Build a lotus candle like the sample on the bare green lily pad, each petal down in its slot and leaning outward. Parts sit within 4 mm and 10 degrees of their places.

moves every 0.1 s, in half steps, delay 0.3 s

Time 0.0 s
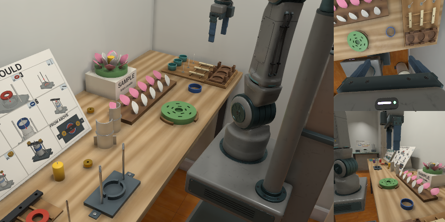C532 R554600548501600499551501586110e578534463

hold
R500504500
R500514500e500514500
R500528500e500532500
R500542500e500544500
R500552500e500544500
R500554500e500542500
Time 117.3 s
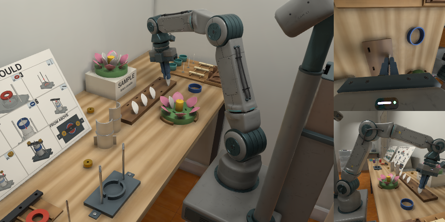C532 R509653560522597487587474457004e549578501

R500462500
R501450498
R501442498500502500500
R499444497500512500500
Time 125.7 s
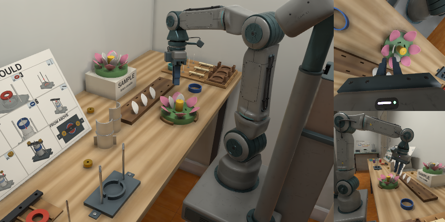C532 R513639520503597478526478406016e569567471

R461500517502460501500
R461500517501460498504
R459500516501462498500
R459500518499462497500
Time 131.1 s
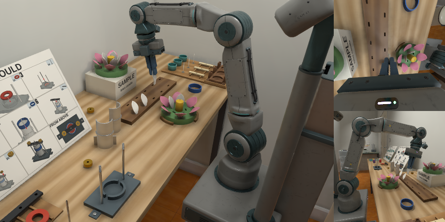C532 R495633527521597491594477474004e554571483

R525500465499464502500
R525500465500464500500
R522498466502464501500
R523498464502462501500
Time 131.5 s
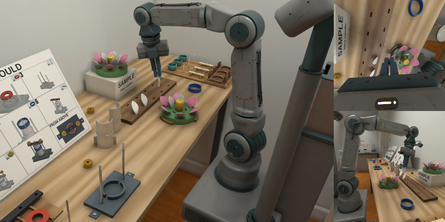C532 R500633521521598498598479500004e561568476

R525498465501462498500
R524500466501464498500
R524500466501464498500
R526500467501464498500
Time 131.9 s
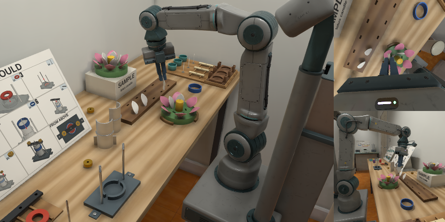C532 R505632513521598504594479526004e568567468

R526498467501464496500
R524498466502464494500
R522500466502464494500
R519512469501466496500
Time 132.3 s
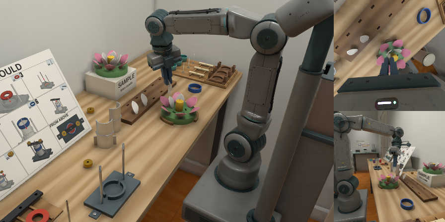C532 R510632507521597511584477549004e576567461

R515526474501472496500
R508544484501484498500
R505556493
R503554499
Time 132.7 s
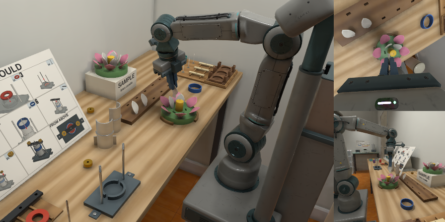C532 R514635501520596517570473567004e582567456

R500544500500500500500
R497528501
R500514500
R500506500
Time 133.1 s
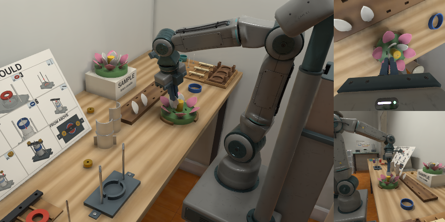C532 R514645500520596518568473568004e581567456

hold
R499502502
hold
hold
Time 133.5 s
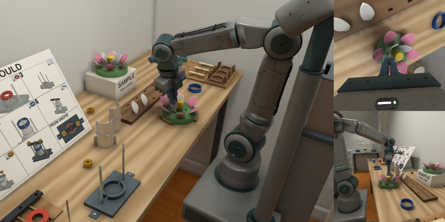C532 R514647500520596518568473568004e581567457

R500500500
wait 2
R500502500
hold
R499504502
R499506502
R499508502
R500506500
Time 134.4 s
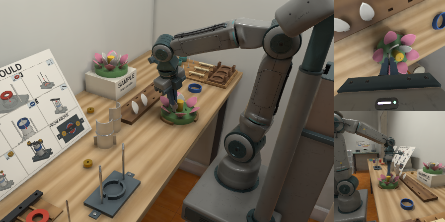C532 R514648500520596518568473568004e580567457

R500508500
R500508500
R500508500
hold
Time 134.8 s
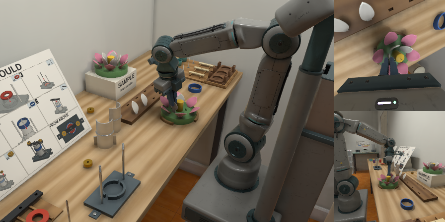C532 R514649500520596518568473568004e580567457

R500502500
hold
hold
R500500500500500500515
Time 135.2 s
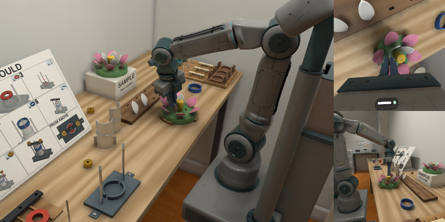C532 R514651500520596518568473568004e580567458

R500500500500500500509
hold
hold
hold
hold
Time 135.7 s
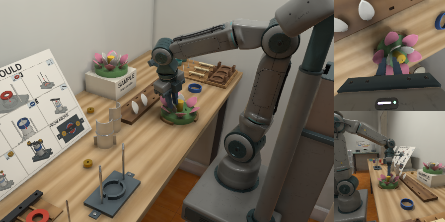C532 R514651500520596518568473568013e580567458

R499492497
R498484495
R494470493
R490464492500498500500
R490466492496488499500
R492474493491478495500
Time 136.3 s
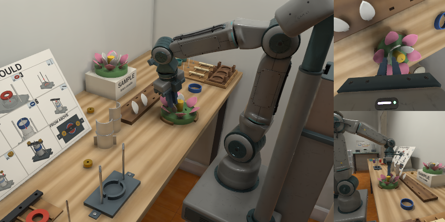C532 R514649499520596518568473568013e580567457

R491478496488472493500
R486480497488468493500
R479484498488464493500
R474490501486464492500
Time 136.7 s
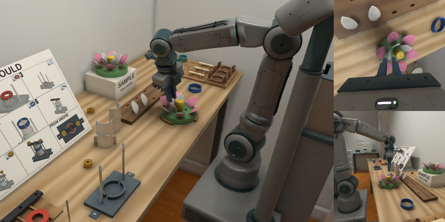C532 R512642498521596516560474576013e580567458

R471496504485464494500
R471500502487464495503
R471502502487464495500
R471502502487464495500
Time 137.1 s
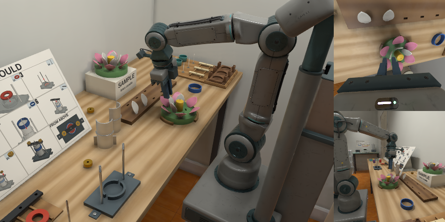C532 R507639498522597512538480590013e576567461

R473500504486464497500
R473500504486464497500
R471500504484464496500
R471502502484464496504
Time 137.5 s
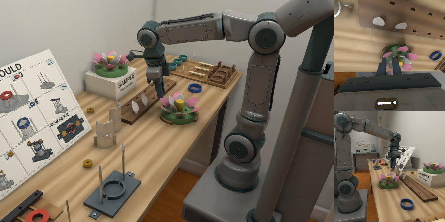C532 R501639499523597509512488599016e570567465

R471500502486464497500
R471500504487464499500
R471500504486464499500
R473500504486464499500
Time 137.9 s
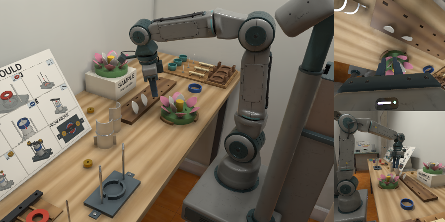C532 R495640499523597504486499599020e564567469

R471500504486464499500
R471500502485464501503
R471500502485466501500
R471498504487466501500
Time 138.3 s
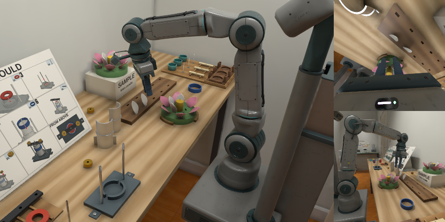C532 R489640500524597500461509592020e558569473

R471500504487464501500
R473500504487464501503
R473502504485464501500
R473502502484464502500
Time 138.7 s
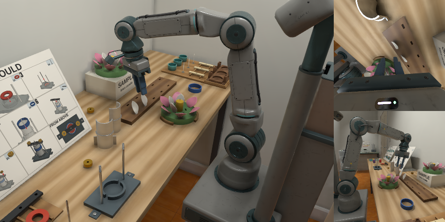C532 R482639501524597496440518578023e552570477

R476508501486466503500
R483516500486468503500
R493532497490476503500
R502546494495486502500
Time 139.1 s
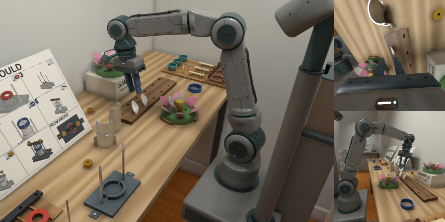C532 R476640501524597492422524557026e547572481

R509548493497494501500
R510544495
R508530497
R505516498
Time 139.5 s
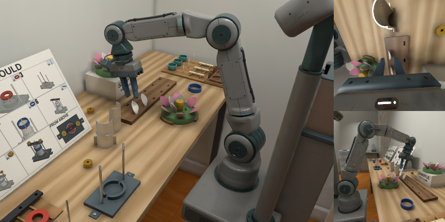C532 R475647500524597490414526543026e545573483

R503506499
R502504501
R500502500
R500502500
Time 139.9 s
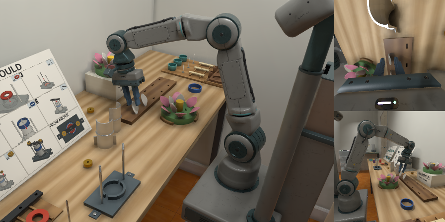C532 R477653500524596490414526543026e546573483

hold
hold
hold
R500500500500500500496
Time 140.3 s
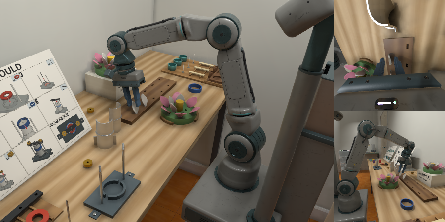C532 R477653500524596490414526543026e546573483

hold
R500500500500500500496
hold
R500500500500500500496
hold
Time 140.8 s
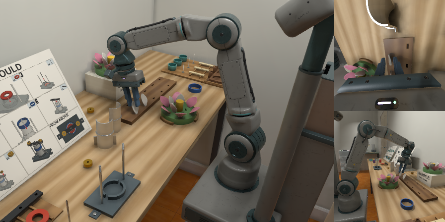C532 R477653500524596490414526543018e545573483

R500500500500500500496
hold
R500500500500500500497
hold
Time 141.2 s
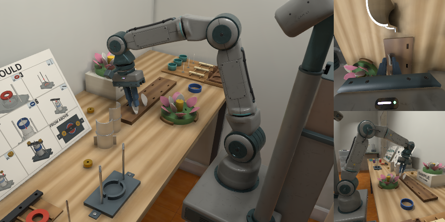C532 R477653500524596490414526543010e545573483

R500500500500500500497
hold
hold
R498500499502500501506
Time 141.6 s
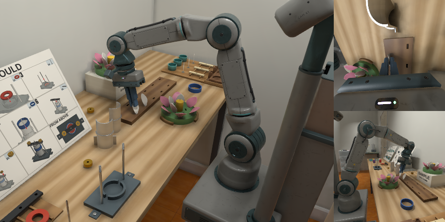C532 R477653499525596490414527543004e545573483

hold
hold
R499500502
hold
hold
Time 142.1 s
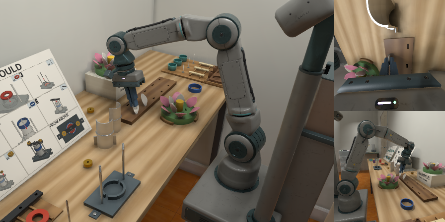C532 R477653499525596490414527543004e545573483

Re504502512
Re508502524
Re509504531
Re509504531
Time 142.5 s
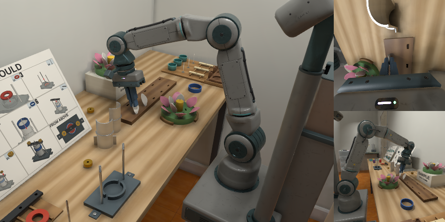C532 R477653499525596490414527543004e546573483

Re508506533
Re508508535
Re507510537
Re508510540
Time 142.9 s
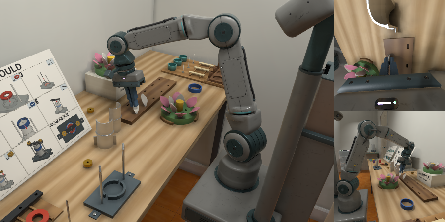C532 R477653499525596490414527543004e547574490

Re509512544
Re507516548
Re506520552
R498498499e506520545
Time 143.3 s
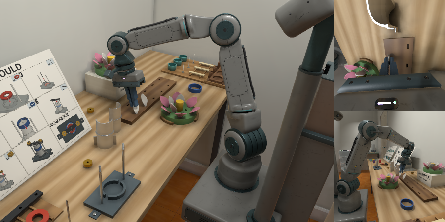C532 R477653499525596490414527543004e549576498

R499492502
R499480502
R498466499
R499454497
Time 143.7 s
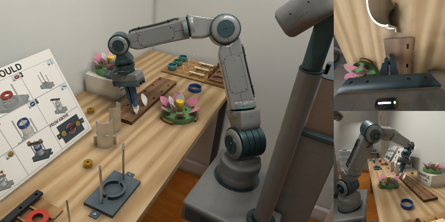C532 R477653499525596490414527543004e550580506

R501444498
R503440499500504500500
R502446501502514501500
R504456501506524502500
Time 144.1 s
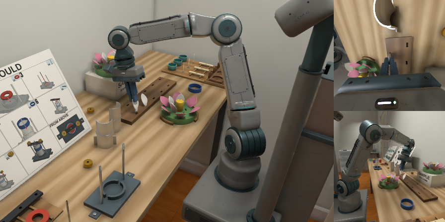C532 R477646499524597490414526543004e551578504

R507468503507532503500
R516478504507536503500
R522488504507536503500
R524494505507536503500
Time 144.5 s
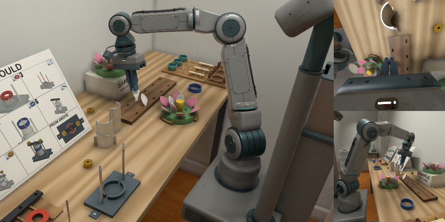C532 R477635500522597490419524554004e554575498

R526498506507538503500
R528500505507538503500
R531500503506538502500
R530500505505536504500
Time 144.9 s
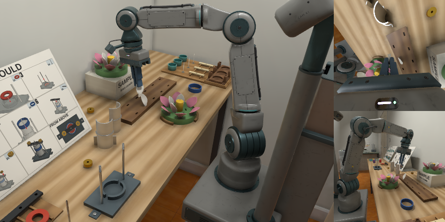C532 R482633501517598490435519574004e560571489

R529500507505538504500
R530500505505538504500
R528500505503538503500
R528500505503538503500
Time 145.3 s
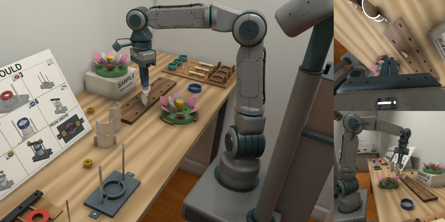C532 R488633502512599490457514589004e566568475

R528500506503538503500
R528500505503536503500e498504428
R528500505503536503500
R528500505502538505500
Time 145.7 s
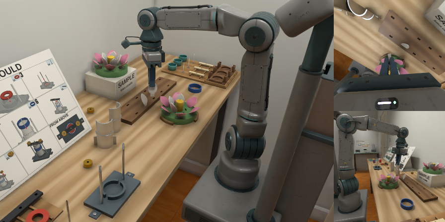C532 R494633503506599490483511598004e567567462

R528500506500538504500
R530500505499538504500
R528500505499538504500
R528498505500538504500
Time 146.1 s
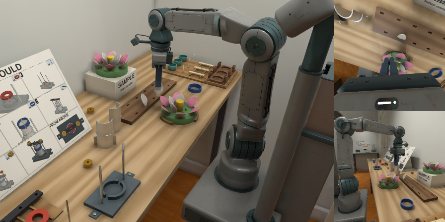C532 R500633504500600491510509599004e566568448

R528500506499538504500
R528500506499538504500e489512461
R528500505497538503500e487512461
R529498503499538504500
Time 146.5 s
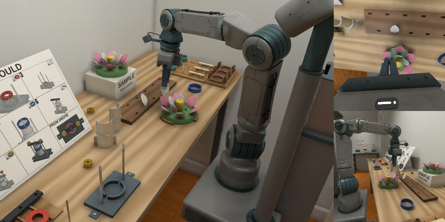C532 R506633505495600491536510593004e566570440

R528500505496538505500
R528500505496536505500
R526500504496536505500
R526500504496538505500
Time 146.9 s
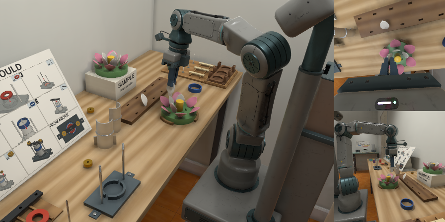C532 R512633505490599492559513580004e564573433

R528500505494538504500e483512476
R528500506493538506500e480512479
R528498505493538506500
R528498506493536506500
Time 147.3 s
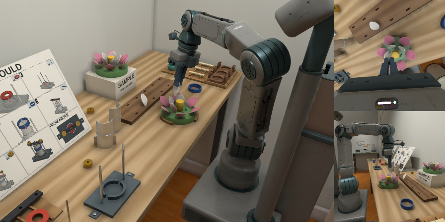C532 R518633506483598492578518561004e561575428

R529500507492536503500
R528504506492536503500
R524512505492534503500
R520526504494526504500e484508492
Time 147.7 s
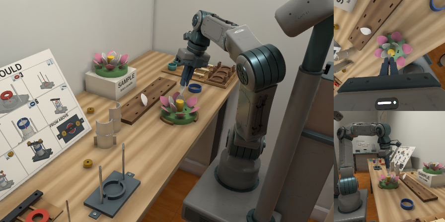C532 R524633507477597493590524537004e558577425

R514544503e487506495
R506554500
R503552499500500500500
R503540499
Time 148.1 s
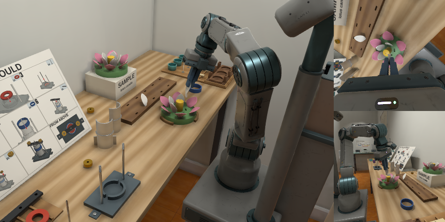C532 R528637507473596493595528516004e556578423

hold
R500506500
hold
hold
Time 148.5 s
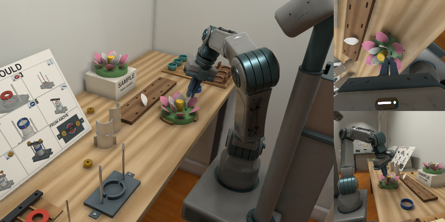C532 R529646507473596493595528516004e556578424

R499502502
R499506502
R500508500
R498506499
R498504499
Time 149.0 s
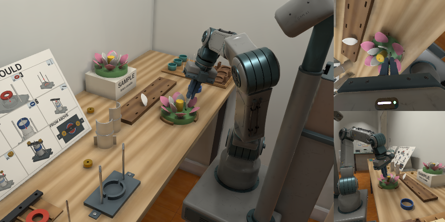C532 R529647507473596493595528516004e556578424

hold
hold
hold
hold
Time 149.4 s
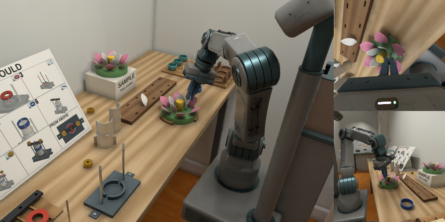C532 R529648507473596493595528516004e556578424

R500502500
R500504500
R500504500
R500506500
R500506500
R500508500
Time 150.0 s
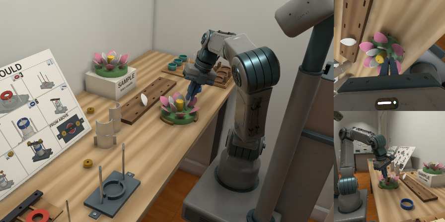C532 R529648507473596493595528516004e556578424

R500508500
R500508500
R500506500
R500506500
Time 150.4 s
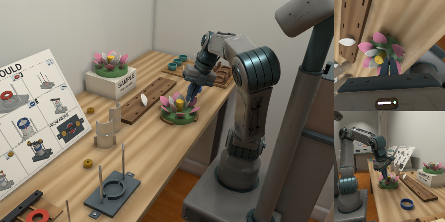C532 R529650507473596493595528516004e557578424

hold
hold
hold
R500500500500500500514
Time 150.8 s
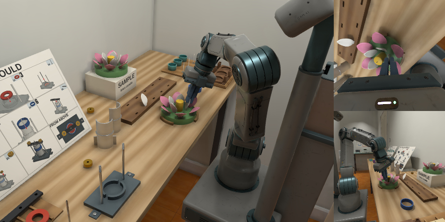C532 R529651507473596493595528516004e557578425

R500500500500500500510
hold
hold
hold
hold
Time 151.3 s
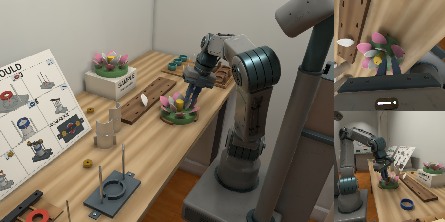C532 R529651507473596493595528516014e557578425

R503492499e493502497
R506482500e491504495
R510470502
R511462504499502497500
R500456506497508492500
R484456509493516484503
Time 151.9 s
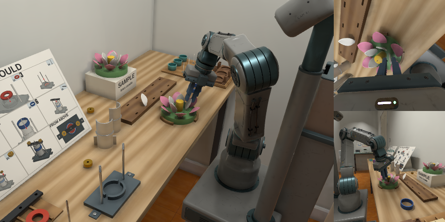C532 R530648507473596494595528516014e556578424

R453472510493522480500e472496523
R429490511492526477503e464494533
R413502513492528476500e461492545
R412502517495528474500e457492554
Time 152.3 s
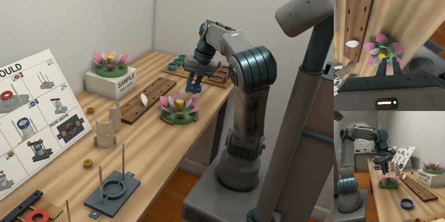C532 R526640509481598492598519506017e553578426

R410500516495528474500e448498555
R409500514497528475505e435508552
R411498515499528476500e416524545
R412498515501528475500e400540536
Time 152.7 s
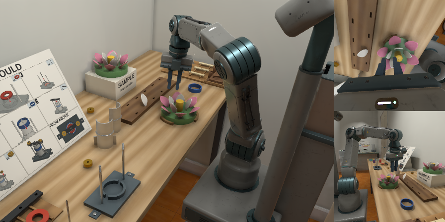C532 R508640512498599490599501485019e544576437

R413502513501528475500e393552533
R421510510501526477500
R451532505500518483500
R483552500502510490500
